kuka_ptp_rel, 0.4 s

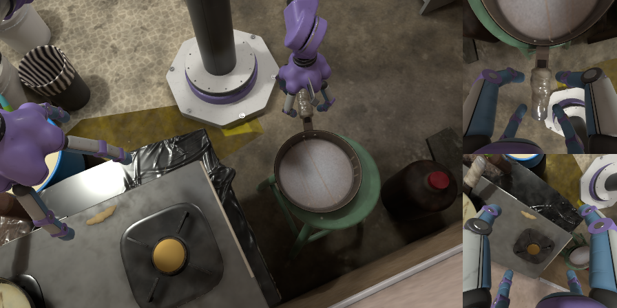R joints 35 7 75 131 142 33, 663 -322 869, 0 0 -100, 0 100 0, 195, tips 0 -110 179, 109 0 179, 0 109 179, -109 0 179. L joints -2 -7 70 7 -72 157, 445 217 499, 12 8 -99, 66 -75 2, 91, tips 0 56 179, 54 0 179, 1 -55 178, -55 0 179. Camera 889 -21 1411, -33 -1 -94, 20 98 -8

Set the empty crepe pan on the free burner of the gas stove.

L: PTP_REL {A1 -1.46, A2 -0.17, A3 4.53, A4 1.58, A5 -3.12, A6 -0.17}
L: GRIP(90.6)
L: SET_middle({middle_x -0.4, middle_y 0.9, middle_z 0.1})
